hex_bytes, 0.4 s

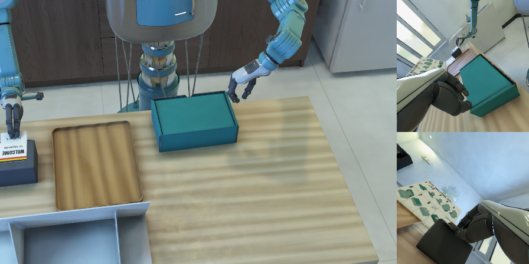R -480 1341 1223, 16 49 -86, 9 -87 -48, 0, tips 15 42 124, 20 54 125, 4 55 126. L 189 1259 1334, -5 100 -2, 94 5 34, 12, tips 15 -33 124, 21 -60 125, 4 -60 125. Base. Camera 2222, 4 73 68, 100 -5 0

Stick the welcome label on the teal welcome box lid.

7FC8727C6800800800FFF800800800800800800800800800800800800800800800DF7800800800800800800800800800800800800
